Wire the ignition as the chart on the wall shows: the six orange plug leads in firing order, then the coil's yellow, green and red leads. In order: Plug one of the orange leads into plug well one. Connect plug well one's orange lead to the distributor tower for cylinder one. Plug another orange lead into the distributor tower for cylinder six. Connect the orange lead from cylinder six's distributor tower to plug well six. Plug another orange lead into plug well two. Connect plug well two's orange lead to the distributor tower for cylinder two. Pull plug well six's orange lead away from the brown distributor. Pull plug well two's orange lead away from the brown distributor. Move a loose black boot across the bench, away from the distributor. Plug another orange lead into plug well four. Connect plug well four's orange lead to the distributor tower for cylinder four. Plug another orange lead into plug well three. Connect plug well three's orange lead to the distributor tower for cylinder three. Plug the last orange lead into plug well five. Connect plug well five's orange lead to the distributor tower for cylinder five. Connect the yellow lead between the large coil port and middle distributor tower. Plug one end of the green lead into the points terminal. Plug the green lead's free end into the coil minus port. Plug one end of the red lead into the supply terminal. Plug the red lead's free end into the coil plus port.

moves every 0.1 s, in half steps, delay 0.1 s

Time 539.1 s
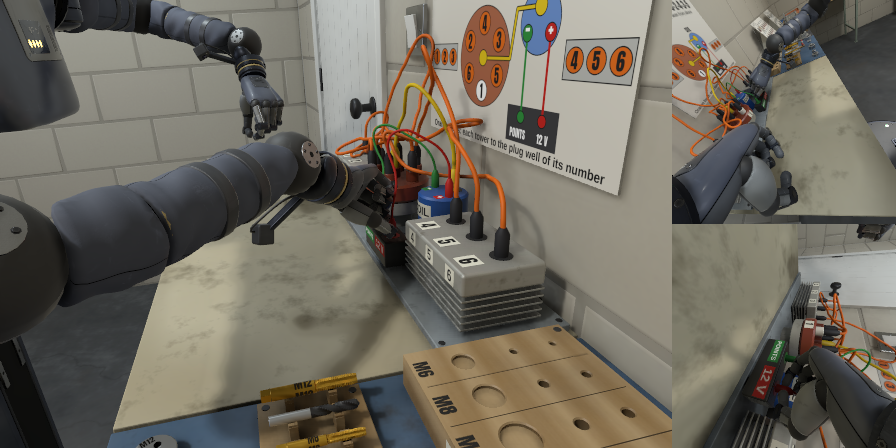C522 R513566403577564503496500600000t518536606i518557608m507544569r490540561l479540555e438530310 L449546485485598490447500585011t517471606i518435607m507456574r490460566l478461559e379476546

Rm500500497r500501497l500500498
R500500498t503523484m500500497l500501498
R503496497
R502494498i505476482m500501498r500501498l500501499
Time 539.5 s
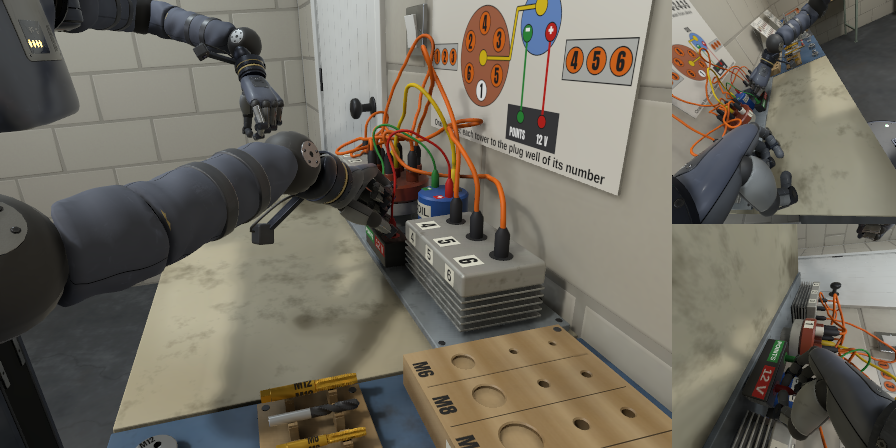C522 R513566403576564503497500600000t518536607i519557609m507544565r490541558l478541552e438529310 L449546485485598490447500585011t517471606i518435607m507456574r490460566l478461559e379476546

R500492498500500500500
R500488498
R500486498t503524483r500502499l500501499
R501484496i506475481m500500499
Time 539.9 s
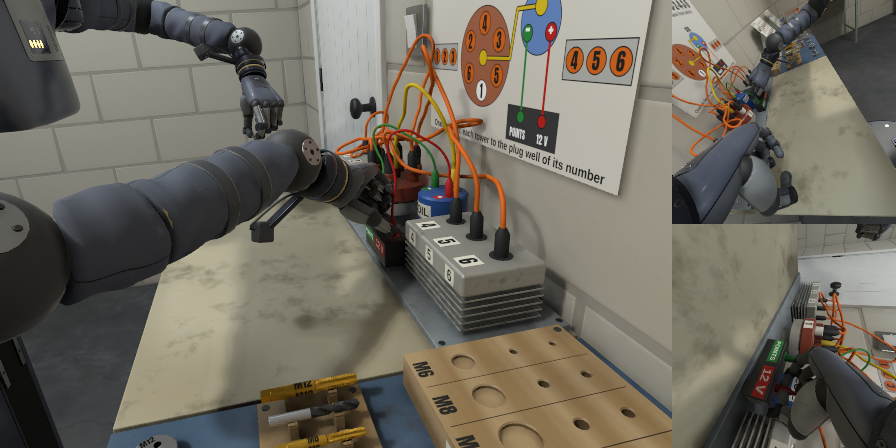C522 R513566403576565502497500600000t518536607i519557610m507545563r490542556l478541551e438529310 L450546485485598490447500585011t517471606i518435607m507456574r490460566l478461559e379476546

R501482496
R503482497
R500482498
R498488498
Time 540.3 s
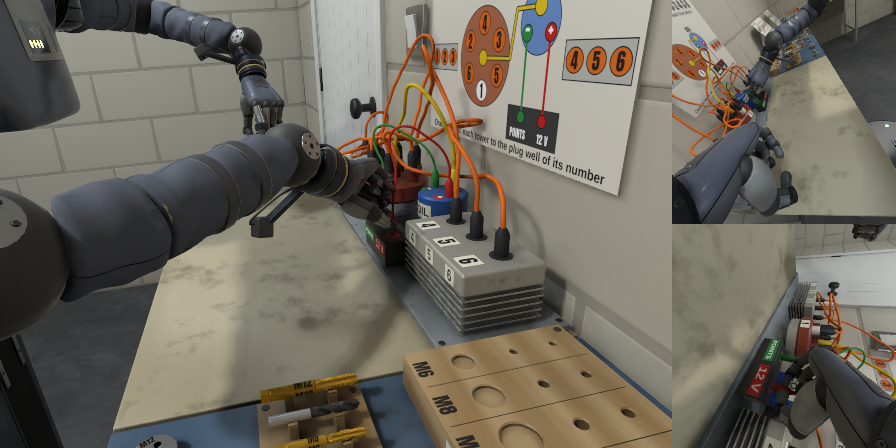C522 R514564403576565503497500600000t518536607i518557610m507545562r490543555l478542551e439528309 L450546485485598490447500585011t517471606i518435607m507456574r490460566l478461559e379476546

R500488500
R502490502t503525482i506475479
hold
hold
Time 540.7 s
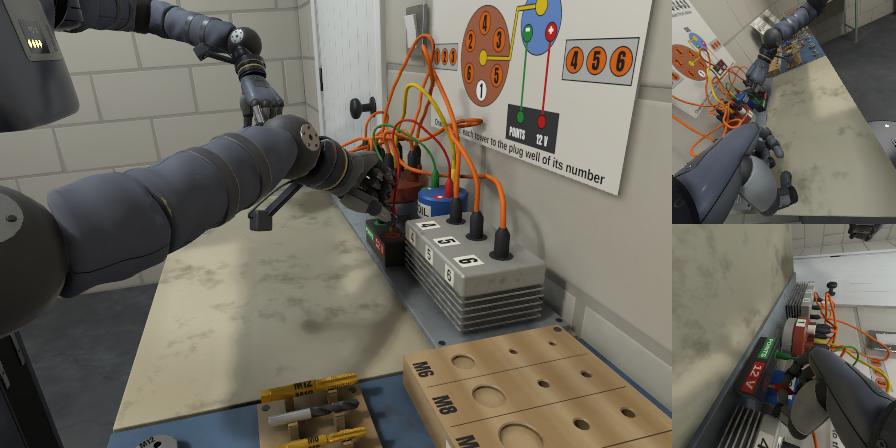C522 R514561403576565502497500600000t518536607i518556610m507545562r490543555l478542551e439528309 L450546485485598490447500585011t517471606i518435607m507456574r490460566l478461559e379476546

hold
R502504500
R503508503
R503508503
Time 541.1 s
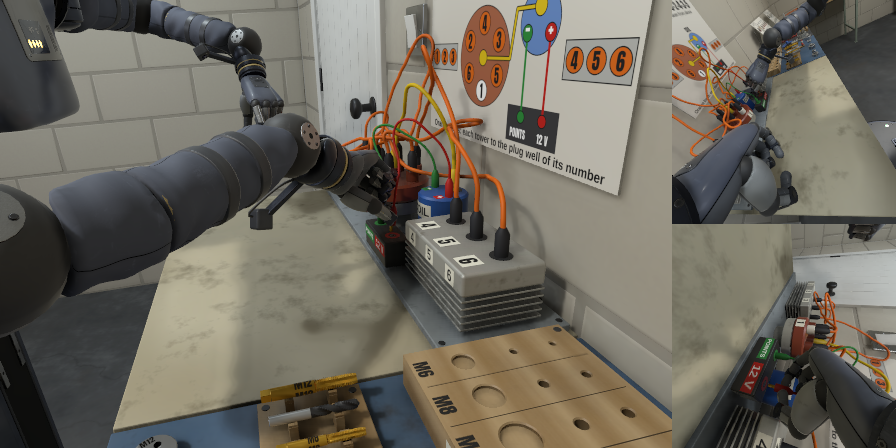C522 R514562403576565502497500600000t518536607i518556610m507545562r490543555l478542551e440528310 L449546485485598490447500585011t517471606i518435607m507456574r490460566l478461559e379476546

R502506502
R500506500
R498508500
R496506499
